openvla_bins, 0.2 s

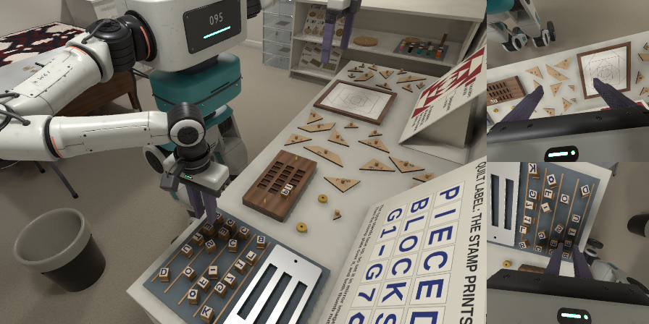R -89 126 651, 4 74 67, -88 -29 37, 24. L 299 -359 896, 4 74 67, 63 -54 56, 128. Base. Camera 1387, -4 -74 -67

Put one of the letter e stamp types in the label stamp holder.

128 130 129 128 134 133 48 128 128 128 128 128 128 255 128 128 128
